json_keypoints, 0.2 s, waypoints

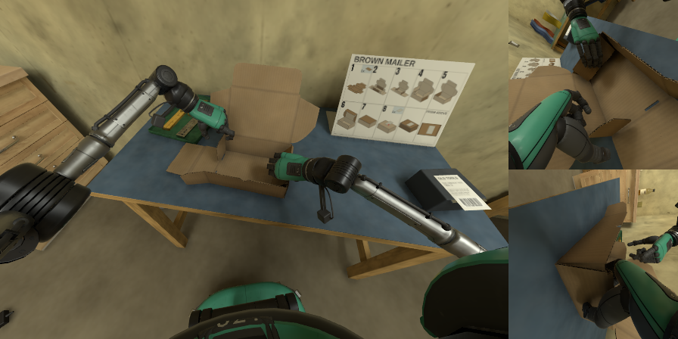R 470 -174 841, 64 -23 -73, 28 96 -5, 38, tips 16 27 123, 18 85 125, 3 76 125, -13 76 121, -28 79 109. L 600 33 893, 24 -9 -97, 34 94 0, 43, tips 15 -4 125, 15 -80 113, 6 -44 74, -9 -40 66, -21 -39 60. Base. Head -9 43. Camera 141 -12 1276, 62 -11 -78, -15 -99 2
{"right": {"points": [392.9, -146.2, 929.3, 461.4, -201.5, 842.8, 477.8, -146.3, 839.7], "thumb": [15.8, 27.5, 122.8], "index": [18.5, 84.6, 124.5], "middle": [3.4, 75.8, 125.1], "ring": [-12.7, 76.4, 121.4], "little": [-27.7, 78.9, 109.4]}, "left": {"points": [570.7, 43.7, 1009.0, 610.3, 62.5, 893.0, 589.2, 3.4, 893.2], "thumb": [15.2, -3.9, 125.3], "index": [15.1, -80.0, 112.9], "middle": [6.0, -43.5, 74.2], "ring": [-9.4, -39.6, 66.2], "little": [-21.0, -38.8, 59.8]}, "base": [0.0, 0.0, 0.000], "head": [-0.150, 0.750]}

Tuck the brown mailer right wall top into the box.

{"right": {"points": [393.0, -146.2, 928.9, 461.9, -200.1, 842.3, 477.3, -148.1, 839.3], "thumb": [15.0, 29.5, 122.2], "index": [18.5, 84.0, 124.4], "middle": [3.3, 73.8, 124.5], "ring": [-12.6, 75.8, 121.4], "little": [-27.8, 79.1, 109.4]}, "left": {"points": [567.9, 44.0, 989.6, 606.4, 59.7, 873.7, 587.6, 7.0, 873.8], "thumb": [15.2, -7.9, 118.3], "index": [17.1, -70.0, 107.9], "middle": [6.6, -43.5, 74.1], "ring": [-9.4, -39.7, 66.2], "little": [-20.8, -38.8, 59.7]}, "base": [0.2, 0.0, 0.000]}
